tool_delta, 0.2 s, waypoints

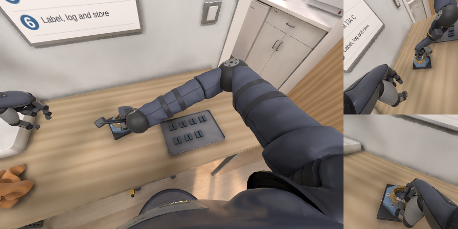R -219 509 314, -38 92 -2, -29 -10 95, 0, tips 17 36 106, 19 55 107, 7 45 65, -10 43 58, -22 41 53. L -400 349 226, -1 100 0, -43 0 -90, 11, tips 15 -29 124, 15 -66 126, 6 -43 74, -10 -40 66, -21 -39 59. Base. Camera 552, 0 81 58, 100 0 0

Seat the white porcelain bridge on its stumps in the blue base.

R498501504500501500500t500503500i500496498m500500500r500500500l500500500 L499499501500500500499t500500500i500500500m500499500r500500500l500500499 B500500500
